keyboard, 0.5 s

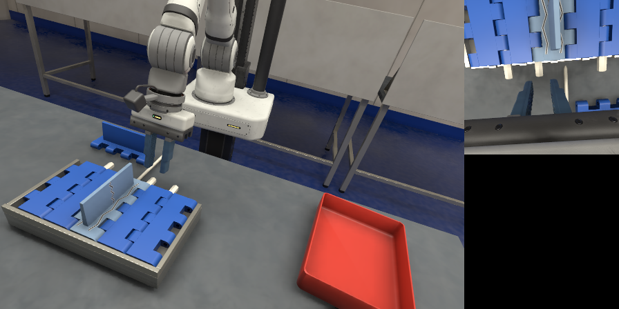R -100 346 451, -7 98 -18, -95 -1 31, 25. Camera 414, 9 55 83, 99 -16 0

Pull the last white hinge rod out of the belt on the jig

> a1 f4 s7
